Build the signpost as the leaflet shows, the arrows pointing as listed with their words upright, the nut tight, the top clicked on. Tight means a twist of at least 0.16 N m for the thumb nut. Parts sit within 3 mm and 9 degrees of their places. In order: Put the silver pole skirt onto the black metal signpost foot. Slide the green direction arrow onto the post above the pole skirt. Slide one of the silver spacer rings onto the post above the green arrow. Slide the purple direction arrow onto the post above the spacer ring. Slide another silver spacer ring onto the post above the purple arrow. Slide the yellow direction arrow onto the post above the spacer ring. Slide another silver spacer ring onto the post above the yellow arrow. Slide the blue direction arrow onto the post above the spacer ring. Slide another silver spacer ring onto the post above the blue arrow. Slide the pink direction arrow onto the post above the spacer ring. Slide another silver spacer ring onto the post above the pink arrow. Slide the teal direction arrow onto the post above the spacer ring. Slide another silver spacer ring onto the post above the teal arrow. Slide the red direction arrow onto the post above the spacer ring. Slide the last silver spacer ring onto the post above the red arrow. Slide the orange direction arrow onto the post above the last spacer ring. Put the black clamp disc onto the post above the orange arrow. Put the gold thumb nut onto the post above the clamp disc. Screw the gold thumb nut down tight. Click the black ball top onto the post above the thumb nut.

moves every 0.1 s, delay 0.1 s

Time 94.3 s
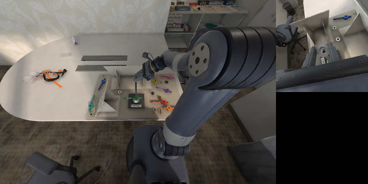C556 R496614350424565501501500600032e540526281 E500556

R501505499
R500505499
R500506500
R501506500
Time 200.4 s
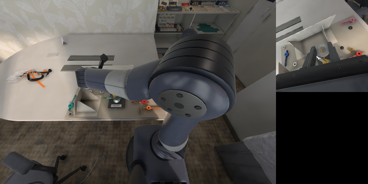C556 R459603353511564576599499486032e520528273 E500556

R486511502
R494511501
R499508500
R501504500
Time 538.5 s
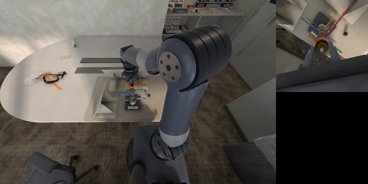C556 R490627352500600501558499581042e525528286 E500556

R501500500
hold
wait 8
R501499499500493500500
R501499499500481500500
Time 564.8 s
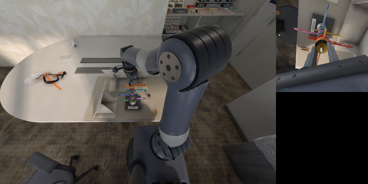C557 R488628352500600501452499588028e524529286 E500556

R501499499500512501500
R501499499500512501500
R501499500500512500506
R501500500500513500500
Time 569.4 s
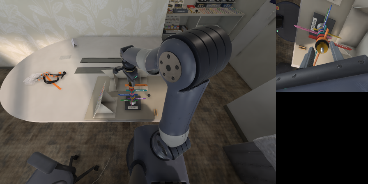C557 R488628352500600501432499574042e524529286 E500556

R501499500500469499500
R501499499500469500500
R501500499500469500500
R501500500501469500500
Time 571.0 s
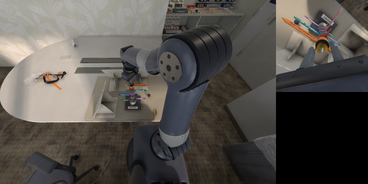C557 R488628352500600502449501414042e524529286 E500556

R501500499500489500500
R501499499500497500500
R501499499
hold
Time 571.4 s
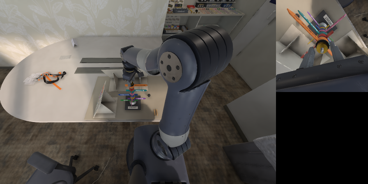C557 R488628352500600502458502409042e524528285 E500556

R500500500
hold
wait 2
R501499499500500500497
hold
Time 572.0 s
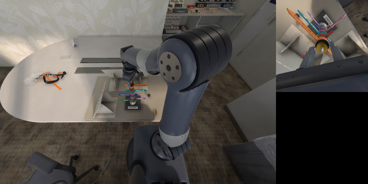C557 R488628352500600502458502409042e524529286 E500556

R501499500500500500497
R501500500
R501500500500500500497
hold
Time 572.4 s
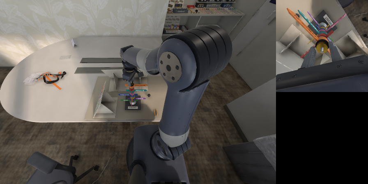C557 R488628352500600502458501409034e524529286 E500556

R501499499500500500497
hold
R501500499500500500497
hold
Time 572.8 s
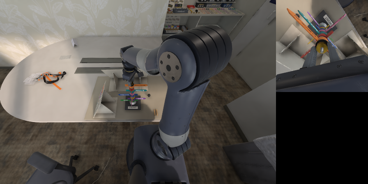C557 R488628352500600502458502409029e524529286 E500556

R501500500500500500497
hold
R501500500500500500497
R501500500500500500497
R501500500500500500497
hold
R501499499500500500497
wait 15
R501499500500509501500
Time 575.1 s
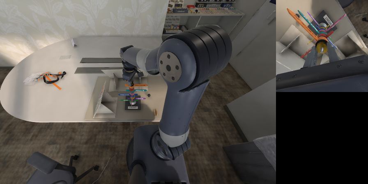C556 R490627352500600502458501409029e526528286 E500556

R501500500500524501500
R501500500500535500500
R501500500500533500500
R501499500501523500500
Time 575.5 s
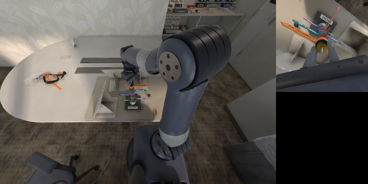C557 R488628352500600501425501434029e524529286 E500556

R501499499501516500500
R501499500501513500500
R501499499500512500497
R501500499500512501497
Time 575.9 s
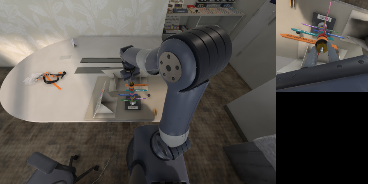C557 R488628352500600502412501452028e524529286 E500556

R501500500500513501500
R501500500500514500500
R501499499500495500500
R501499499
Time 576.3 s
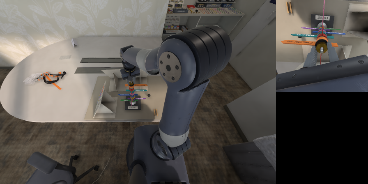C557 R488628352500600502409501459028e524529286 E500556

hold
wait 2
R501499500500500500515
hold
R501500499
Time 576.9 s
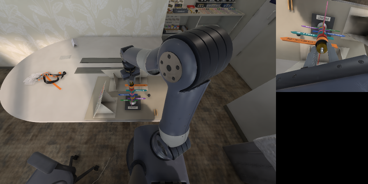C557 R488628352500600502410500456036e524529286 E500556

hold
hold
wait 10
R501499500500499500500
hold
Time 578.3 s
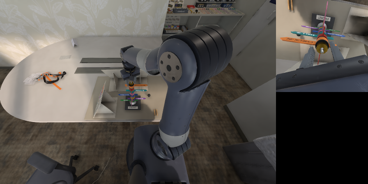C557 R488628352500600502410500456043e524529286 E500556

R501500500500499500500
hold
hold
R501499499
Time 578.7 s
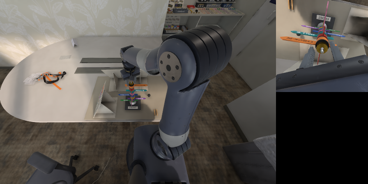C557 R488628352500600502411501455043e524529286 E500556

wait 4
R501499499500500500497
hold
R501500500500500500497
R501500500
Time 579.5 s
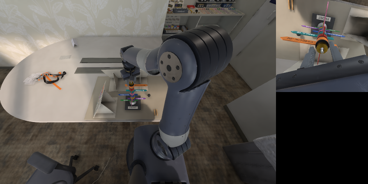C557 R488628352500600502411501455037e524529286 E500556

R501500500500500500497
R500499499
R500499499500500501497
hold
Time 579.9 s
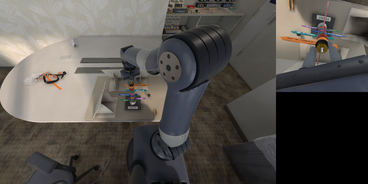C557 R488628352500600501411501455031e524529286 E500556

R502500500500500500497
hold
R501500499500500500497
hold
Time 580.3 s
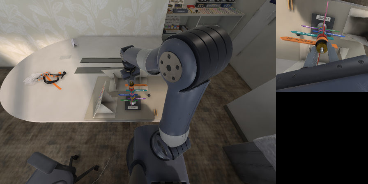C557 R488628352499600502411500454028e524529286 E500556

R501500499500500500497
R501500499500500500497
R501500499500500500497
hold
R501499500500500500497
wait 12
R501499500500500500497
hold
hold
hold
hold
R501499500501503500500
R501499500501507500500
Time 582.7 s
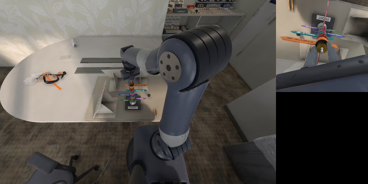C557 R488628352500600502411500455028e524529286 E500556

R501499499500510500500
R501499499500510500500
R501500499500507501500
R501500500500505501500
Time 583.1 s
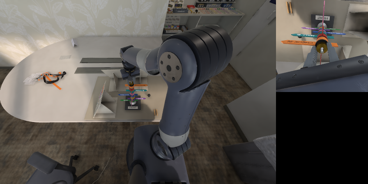C556 R490627352500600502406500466029e526528286 E500556

R501500500500505500500
R501500500500505500500
R501499499500504500500
R501499499500504500500
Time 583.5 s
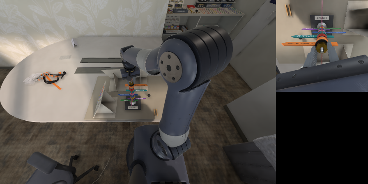C557 R488628352500600502404500471029e524528286 E500556

R501499499500504500500
R501499499500504500500
R501499500500499500500
hold
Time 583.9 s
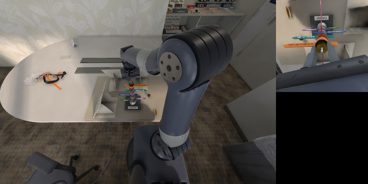C557 R488628352500600502403500474029e524528286 E500556

hold
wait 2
R501499500500500500515
R501499500500500500514
R501500499
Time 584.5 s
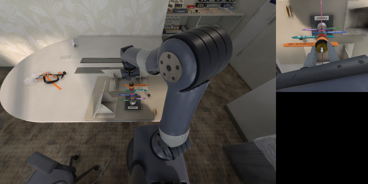C557 R488628352500600502404500473036e524529286 E500556

R501500499
hold
hold
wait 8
R501500499500496500500
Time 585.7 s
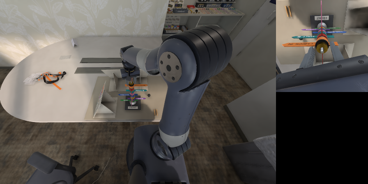C557 R488628352500600502404500473043e524529286 E500556

R501500499500488500500
R501499500500483500500
R501499500500486500500
hold
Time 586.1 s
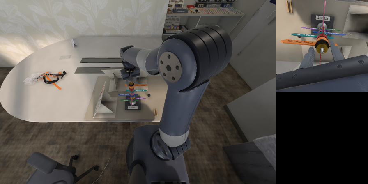C557 R488628352500600502410500457043e524529286 E500556

R501500499500498500500
hold
hold
hold
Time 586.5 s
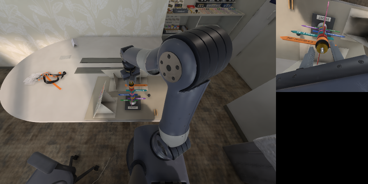C557 R488628352500600502411501454043e524529286 E500556

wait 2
R500499499500500500492
hold
R501499500500500500492
hold
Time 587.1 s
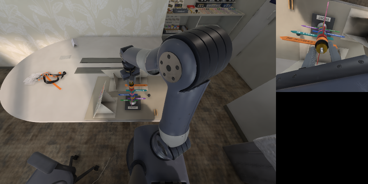C557 R488628352500600502411501454030e524529286 E500556

R501500500500500500492
R501500499
hold
hold
R501500499500500500492
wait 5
R501499500
hold
hold
hold
hold
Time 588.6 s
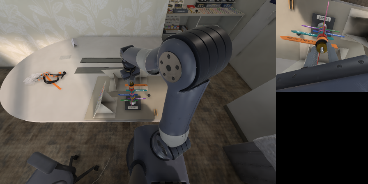C557 R488628352500600501412501453027e524529286 E500556

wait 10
R501499500501503500500
R501499500501507500500
R501499500500511500500
R501499500500498500500
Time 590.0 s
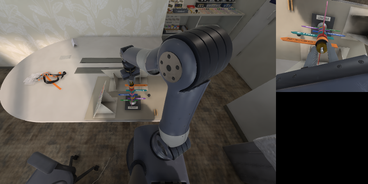C557 R488628352500600502408501460027e524529286 E500556

R501499500500493500500
hold
hold
hold
R501499499500499500516
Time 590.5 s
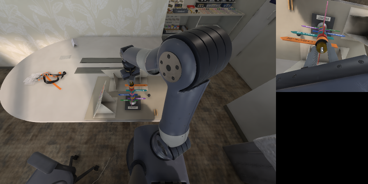C557 R488628352500600501410501456027e524529286 E500556

hold
R501500499
hold
hold
